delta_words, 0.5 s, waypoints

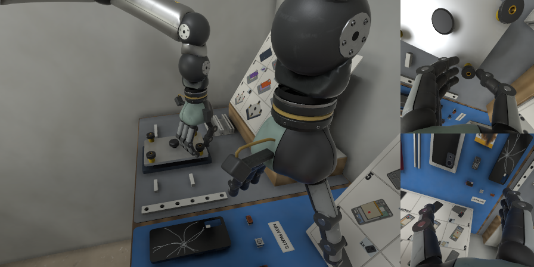R 100 271 225, 0 100 0, -57 0 82, 126, tips 0 -75 145, 23 74 147, 0 74 147, -23 74 147. L -22 397 576, 0 100 0, 82 0 58, 32, tips 0 26 145, 23 -23 147, 0 -24 147, -23 -24 147. Base. Camera 464, -3 53 85, 100 5 0

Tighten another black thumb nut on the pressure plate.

R right 0 tipaway 0t500500500i500500500m500500500r500500500 L right 2 ccw 68 close 1t500500500i500501499m500500500r500501499 B500500500
